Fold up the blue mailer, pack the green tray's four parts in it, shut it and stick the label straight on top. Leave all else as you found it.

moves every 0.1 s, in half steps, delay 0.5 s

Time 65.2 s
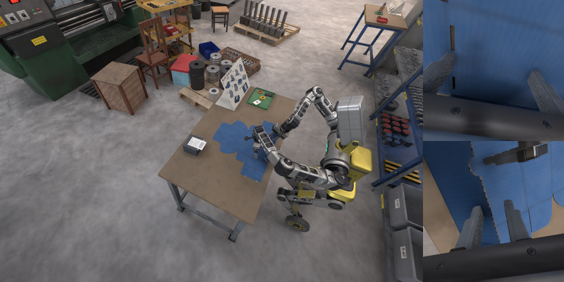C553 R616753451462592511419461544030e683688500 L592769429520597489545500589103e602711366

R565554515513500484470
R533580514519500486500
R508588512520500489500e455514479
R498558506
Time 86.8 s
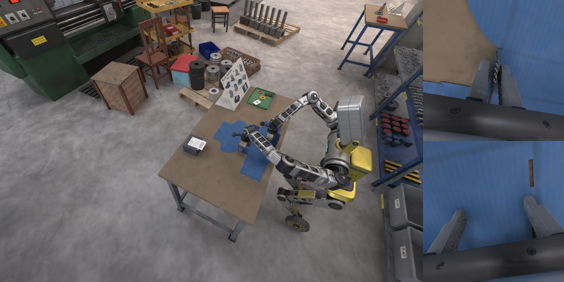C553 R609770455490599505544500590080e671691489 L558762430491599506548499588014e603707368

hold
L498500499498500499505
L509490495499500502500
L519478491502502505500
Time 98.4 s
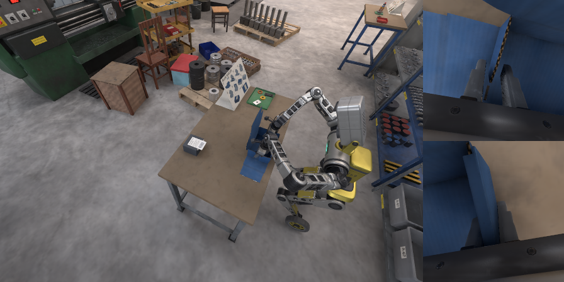C553 R609769469470594514546501589013e681690499 L583757416484598508546500589022e605700340

L446536412497500497500
L449550422
R498506504502500505500 L457564434
L465570448
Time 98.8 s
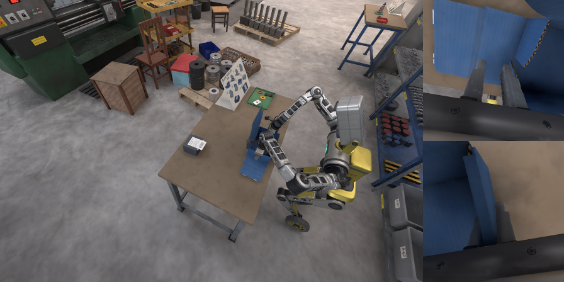C553 R609769469469594513546503589009e682690499 L578747401498600502546499589022e607697336

L480572470
L493566491
L503532508
L508496517
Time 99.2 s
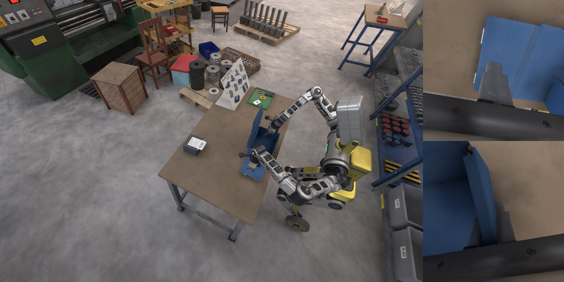C553 R609769469468594511546505589009e683691501 L567755382500600501546499589000e609703325

L508472517e501482507
L510464517502500501500
L512452523503500503500
L512442527504500506514
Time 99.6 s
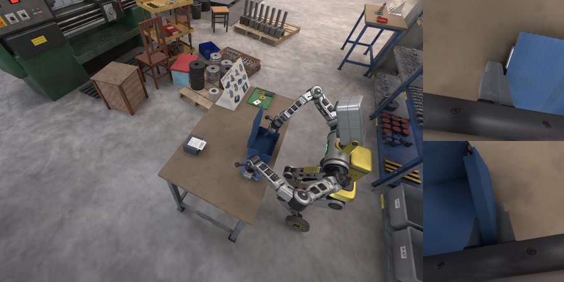C553 R609769469468594511546506589009e683691501 L564770377500600500546499589000e608710321

R494508498502498505500 L512430533506500507509
R494510498505498504500 L514426539505500509513
R494512498506498502500 L516428548506500511500e506462518
R494514498507498503500 L522436560506500511540
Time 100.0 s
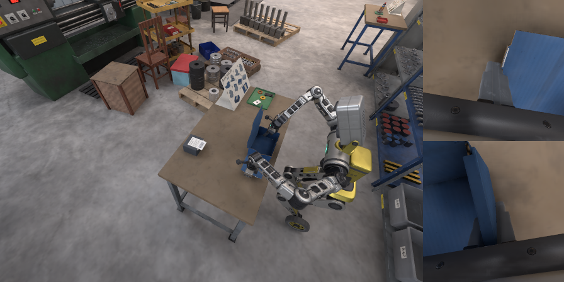C553 R610769470468594512546504589009e683691501 L565764380499600501546500589000e609707322

L527448568506500511528
L530462573508500512530
L534480578508500512500
L537498581506500511500
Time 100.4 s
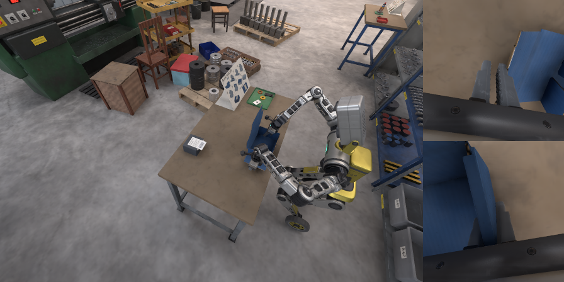C553 R610769470470594514547502588009e682690500 L568748387493600504546500589024e609703323

L537518577506500511500e495486542
L533536571508500512500e495492537
L527556555509500515500e493504525
L518568538509500515500e491512516
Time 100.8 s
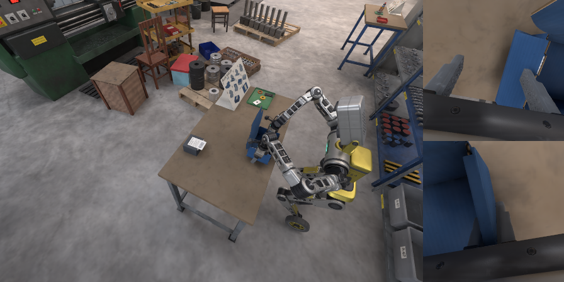C553 R610769470470594516547500588009e681690499 L574738401483598509546500589079e610696329

L509546519505500509500
L502516505
hold
hold
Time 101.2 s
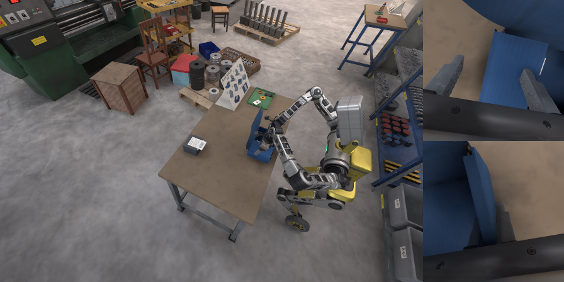C553 R609769470470594515546500589009e681690499 L582742418474595514546500589079e608693338

hold
hold
L499520502
L500538504
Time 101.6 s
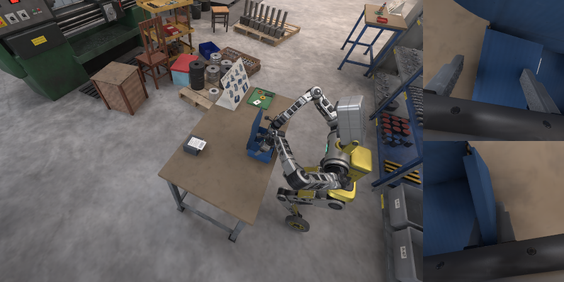C553 R609769470470594515546500589009e681690499 L584750421468593517546499589079e607694340

L498546504
L496546498500500500483
L496544494
L493542491500500500488
L494538493
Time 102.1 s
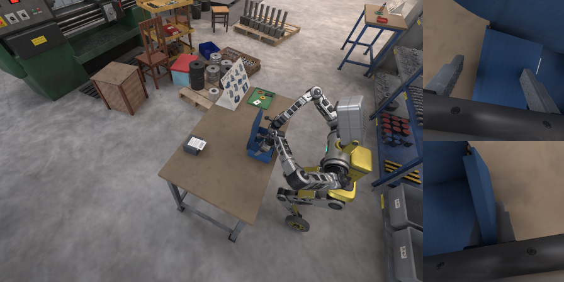C553 R609769470470594515546500589009e681690499 L584751421468593517546499589079e607695340

L496534494498500499487
L496522494
L495512491499500502470
L494506489
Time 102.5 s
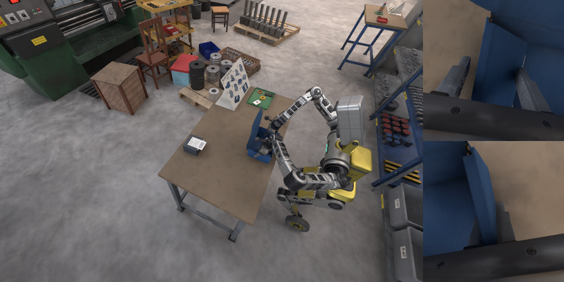C553 R609769470470594515545500589009e681690499 L584761421469593517546499589062e605699340

L495506491
L498506499
hold
L500506500
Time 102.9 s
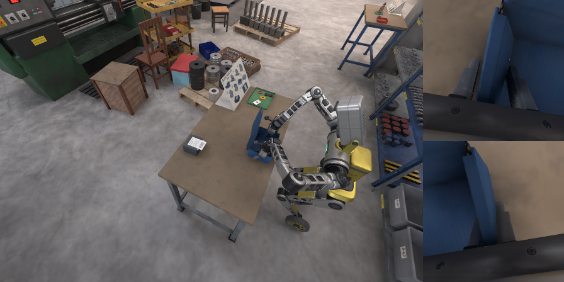C553 R609769470470594515545500589009e681690499 L583767420469594517546499589038e604702340

hold
L500514500e501498503
L500524500
L500532500
L500538500
